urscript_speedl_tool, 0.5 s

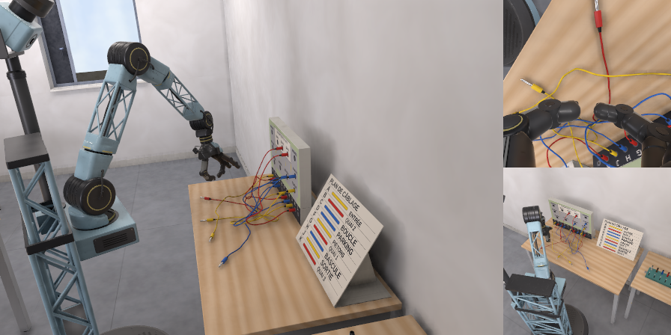R -216 739 1757, 15 98 -9, 64 -3 77, 16, tips 0 -21 158, 30 125 157, 0 19 160, -30 124 157. Base. Camera 888, -3 37 93, 100 7 0

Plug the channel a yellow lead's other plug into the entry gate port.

speedl(in_tool([-0.088, -0.113, 0.011, 0.01, 0.08, 0.67]), a=5)
rq_move(228)
set_thumb([0.000, 0.000, 0.000])
set_index([0.000, 0.000, 0.000])
set_middle([0.000, 0.000, 0.000])
set_ring([0.000, 0.000, 0.000])
set_base([0.000, 0.000, 0.000])
